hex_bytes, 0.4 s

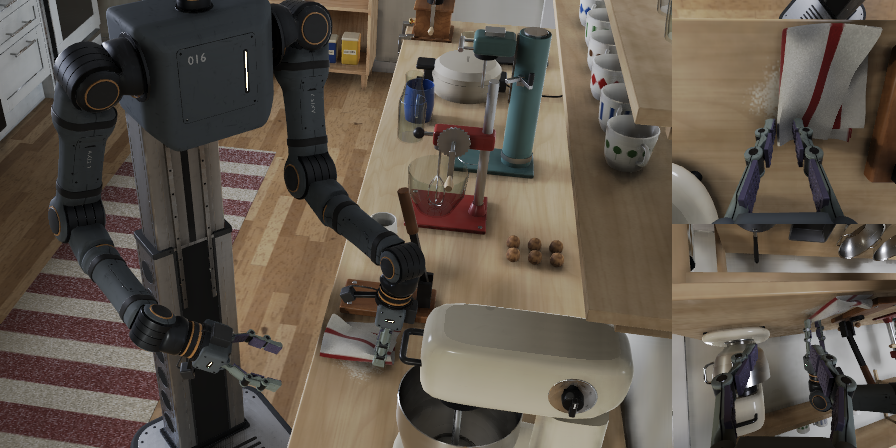R -100 1073 1087, 87 48 11, -3 -18 98, 70. L 104 1144 1199, -13 99 3, 15 -1 99, 23. Camera 2078, 1 57 82, 100 -1 0

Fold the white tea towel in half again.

8007FC80280080080057F8508DD6618008197FF884
